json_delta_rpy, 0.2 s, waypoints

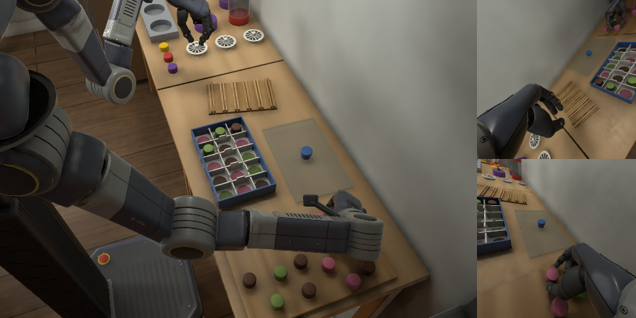R 571 -198 40, -21 25 -94, 70 71 3, 20, tips 15 22 125, 15 72 126, 7 43 74, -10 40 66, -22 39 60. L 399 324 212, 0 0 -100, -94 33 0, 13, tips 15 -33 124, 24 -61 126, 6 -61 126, -10 -40 66, -22 -39 59. Base. Camera 249 -578 852, 18 59 -79, 96 -29 0

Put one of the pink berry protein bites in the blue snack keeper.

{"right": {"position": {"x": 0.3, "y": 0.4, "z": -0.8}, "rotation": {"roll": -0.1, "pitch": -0.1, "yaw": 0.0}, "thumb": {"thumb_x": 0.1, "thumb_y": 0.3, "thumb_z": 0.2}, "index": {"index_x": -0.1, "index_y": 0.1, "index_z": 0.0}, "middle": {"middle_x": 0.0, "middle_y": 0.1, "middle_z": -0.8}, "ring": {"ring_x": 0.0, "ring_y": 0.0, "ring_z": 0.1}, "little": {"little_x": 0.1, "little_y": -0.1, "little_z": 0.0}}, "left": {"position": {"x": -0.2, "y": 0.1, "z": 0.0}, "thumb": {"thumb_x": 0.1, "thumb_y": -0.4, "thumb_z": 0.1}, "index": {"index_x": 0.0, "index_y": 0.7, "index_z": 0.0}, "middle": {"middle_x": 0.0, "middle_y": 0.3, "middle_z": -0.5}, "ring": {"ring_x": 0.0, "ring_y": 0.0, "ring_z": -0.3}, "little": {"little_x": 0.2, "little_y": 0.0, "little_z": -0.5}}, "base": {"forward": 0.1, "left": 0.0, "turn_left": 0.0}}
